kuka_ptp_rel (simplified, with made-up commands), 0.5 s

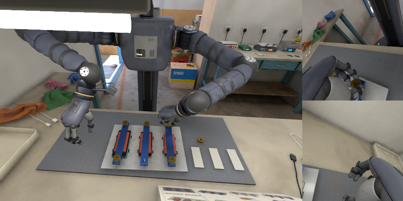R joints 106 39 -117 108 58 -74 102, 574 -189 123, 0 0 -100, 92 -40 0, 38, tips 15 20 124, 23 73 125, 7 73 125, -10 40 66, -22 39 60. L joints 76 43 -88 95 117 -76 -83, 443 128 63, -1 -1 -100, 63 78 -1, 11, tips 27 -34 123, 25 -64 126, 4 -57 123, -10 -42 57, -22 -41 51. Torso joints 655. Base. Camera 899 58 533, -80 -2 -60, -4 100 2

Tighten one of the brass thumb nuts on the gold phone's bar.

R: PTP_REL {A1 -0.19, A2 0.06, A3 -0.05, A4 -0.43, A5 0.02, A6 0.37, A7 -0.33}
L: PTP_REL {A1 0.10, A2 -2.90, A3 0.18, A4 -2.61, A5 -0.15, A6 -4.93, A7 -6.39}
L: GRIP(0.5)
L: SET_thumb({thumb_x -4.3, thumb_y 0.6, thumb_z 0.5})
L: SET_index({index_x -0.1, index_y -2.4, index_z 1.8})
L: SET_middle({middle_x -0.6, middle_y 3.3, middle_z -1.3})
L: SET_ring({ring_x 0.4, ring_y -0.9, ring_z -1.0})
L: SET_little({little_x -0.5, little_y -1.3, little_z -0.2})
SET_base({forward -0.2, left 0.0, turn_left 0.05})
